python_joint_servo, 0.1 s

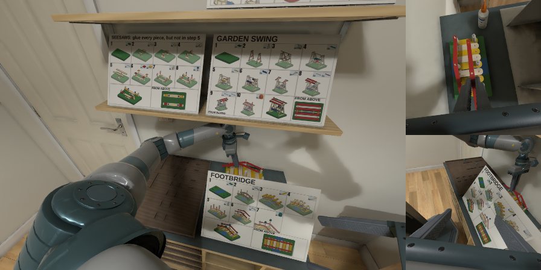R joints 53 44 -40 142 -87 78 -3, 393 -61 344, -1 71 -71, 100 1 0, 113. L joints 49 45 -47 93 -110 85 -26, 664 293 126, 16 -27 -95, -87 -50 -1, 11. Torso joints 820. Base. Head 42 36. Camera 121 59 741, 60 54 -59, 67 -74 0
right.servo_j([0.934, 0.772, -0.706, 2.486, -1.516, 1.366, -0.049])
right.gripper.move(0.113)
left.servo_j([0.852, 0.784, -0.815, 1.621, -1.925, 1.478, -0.450])
left.gripper.move(0.011)
torso.move(0.820)
base.move(0.000, 0.000, 0.000)
head.move(0.732, 0.629)

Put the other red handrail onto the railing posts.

left.servo_j([0.864, 0.742, -0.832, 1.610, -1.952, 1.477, -0.422])
left.gripper.move(0.007)
